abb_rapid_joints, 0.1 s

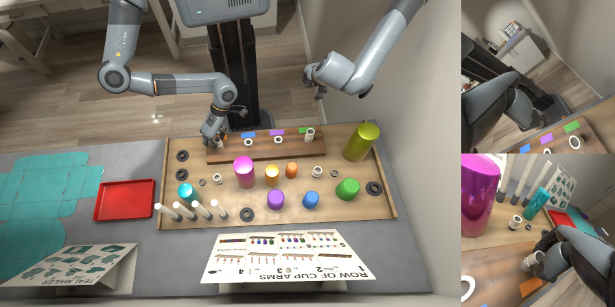R joints 41 40 -99 117 17 -103 151, 368 -107 102, 0 1 -100, 63 -78 -1, 22, tips 18 25 123, 25 65 125, 6 63 124, -14 42 57. L joints 49 81 -70 111 -76 95 39, 324 260 270, 2 -1 -100, 100 0 2, 42, tips 17 -17 123, 26 -76 124, 6 -77 125, -13 -40 67. Torso joints 822. Base. Camera 848 23 948, -44 -9 -89, 9 99 -14
T_ROB_R: MoveAbsJ [41.4,40.1,-98.5,116.5,17.0,-102.9,150.9], vmax, fine, tool0;
T_ROB_R: g_MoveTo 22.4;
T_ROB_R: Set_thumb [17.7,25.2,123.2];
T_ROB_R: Set_index [25.2,65.3,124.9];
T_ROB_R: Set_middle [5.6,63.0,123.7];
T_ROB_R: Set_ring [-13.5,42.4,56.6];
T_ROB_L: MoveAbsJ [48.9,81.2,-70.3,111.5,-75.8,94.8,39.0], vmax, fine, tool0;
T_ROB_L: g_MoveTo 42.3;
T_ROB_L: Set_thumb [17.0,-17.4,123.3];
T_ROB_L: Set_index [26.2,-75.7,124.3];
T_ROB_L: Set_middle [5.6,-76.6,125.0];
T_ROB_L: Set_ring [-13.1,-40.3,66.5];
Set_torso [822.3];
Set_base [0.0,0.0,0.0];

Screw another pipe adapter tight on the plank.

T_ROB_R: MoveAbsJ [42.5,41.2,-100.8,117.4,14.4,-100.2,147.8], vmax, fine, tool0;
T_ROB_R: g_MoveTo 24.3;
T_ROB_R: Set_thumb [16.7,24.7,123.3];
T_ROB_R: Set_index [25.2,66.3,124.9];
T_ROB_R: Set_middle [5.6,64.9,123.8];
T_ROB_R: Set_ring [-13.3,41.6,57.1];
T_ROB_L: MoveAbsJ [48.9,81.2,-70.3,111.4,-75.7,94.9,39.0], vmax, fine, tool0;
T_ROB_L: g_MoveTo 42.6;
T_ROB_L: Set_thumb [17.7,-17.4,123.3];
T_ROB_L: Set_index [26.0,-76.1,124.3];
T_ROB_L: Set_middle [5.6,-77.0,124.5];
T_ROB_L: Set_ring [-13.3,-40.5,66.0];
